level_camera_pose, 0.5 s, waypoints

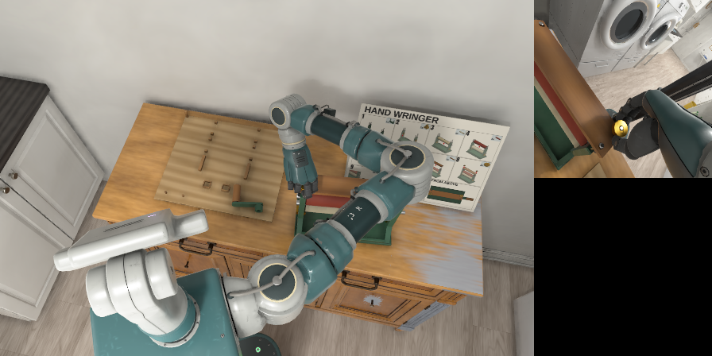R 82 998 529, 0 100 0, 30 0 -95, 24, tips 14 27 124, 24 66 125, 6 66 125, -10 40 66, -22 39 59. Base. Camera 1256, -2 88 48, 100 2 0
R520749382500600500530500405024t500500500i500500500m500500500r500500500l500500500 B500500500

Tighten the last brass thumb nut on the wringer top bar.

R520749382500600500426500433007t502516496i499491498m500492497r500500494l501500495
